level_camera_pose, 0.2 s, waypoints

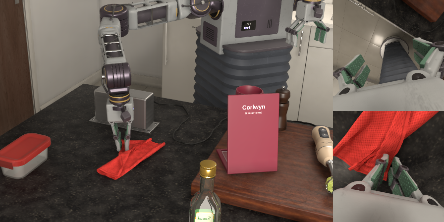R -125 742 1381, 5 100 1, -100 5 -3, 12. L 506 491 1686, 0 100 0, -92 0 -39, 112. Camera 761, 1 41 91, 100 -2 0
R469686595505600501400505497012 L626623671500600500408500461112

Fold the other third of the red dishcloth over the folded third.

hold
